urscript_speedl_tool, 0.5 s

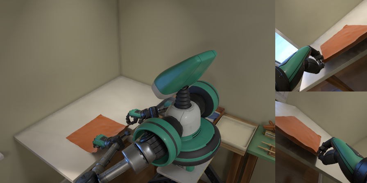R -52 997 1260, -29 93 20, -77 -35 53, 0, tips 16 44 122, 24 55 124, 6 54 124, -10 43 56, -22 42 51. L -218 999 1038, -27 94 23, 71 35 -61, 0, tips 16 -42 122, 23 -55 124, 5 -54 123, -10 -43 56, -22 -42 51. Base. Camera 1072, 0 51 86, 100 0 0

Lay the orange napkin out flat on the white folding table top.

speedl(in_tool([-0.001, 0.035, -0.077, 0.05, -0.01, 0.00]), a=5) # right
rq_move(255) # right
set_thumb([0.000, 0.000, 0.000]) # right
set_index([0.000, 0.000, 0.000]) # right
set_middle([0.000, 0.000, 0.000]) # right
set_ring([0.000, 0.000, 0.000]) # right
set_little([0.000, 0.000, 0.000]) # right
speedl(in_tool([-0.001, -0.034, -0.075, -0.04, 0.00, 0.00]), a=5) # left
rq_move(255) # left
set_thumb([0.000, 0.000, 0.000]) # left
set_index([0.000, 0.000, 0.000]) # left
set_middle([0.000, 0.000, 0.000]) # left
set_ring([0.000, 0.000, 0.000]) # left
set_little([0.000, 0.000, 0.000]) # left
set_base([0.000, 0.000, 0.000])
